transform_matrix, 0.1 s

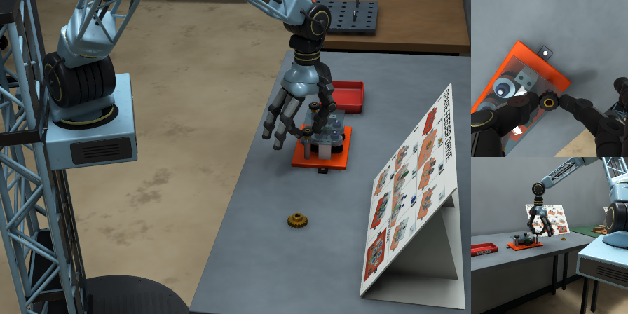R 589 -108 97, 1 0 -100, -96 -27 -1, 26, tips 0 -26 176, 30 95 176, 0 23 178, -30 95 176. Camera 208 -1664 949, 11 86 -50, 99 -15 -5
matrix: 0.266 -0.964 0.006 0.589 -0.964 -0.266 -0.001 -0.108 0.003 -0.005 -1.000 0.097; gripper: 0.026; thumb: 0.000 -0.026 0.176; index: 0.030 0.095 0.176; middle: 0.000 0.023 0.178; ring: -0.030 0.095 0.176

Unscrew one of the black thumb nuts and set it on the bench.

matrix: 0.051 -0.999 0.005 0.588 -0.999 -0.051 -0.002 -0.108 0.003 -0.005 -1.000 0.097; gripper: 0.029; thumb: 0.000 -0.028 0.176; middle: 0.000 0.025 0.178; ring: -0.030 0.096 0.176
